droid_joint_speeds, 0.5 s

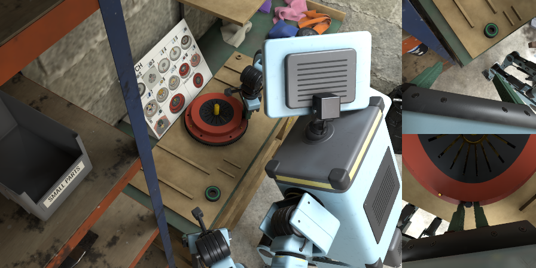R joints 130 39 -87 120 -82 94 -146, 432 -140 72, 0 0 -100, 74 -67 0, 21. L joints 149 115 -80 139 118 -92 -16, 289 398 154, 33 -35 -88, -72 -70 0, 110. Torso joints 308. Base. Camera 89 724 1237, 31 -48 -82, -84 -55 0

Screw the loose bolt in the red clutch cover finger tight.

[-0.03, 0.01, 0.03, 0.00, -0.01, 0.02, -0.37, 0.81, 0.00, 0.00, 0.00, 0.00, 0.00, 0.00, 0.00, 0.00, 0.000, 0.000, 0.000, 0.000]
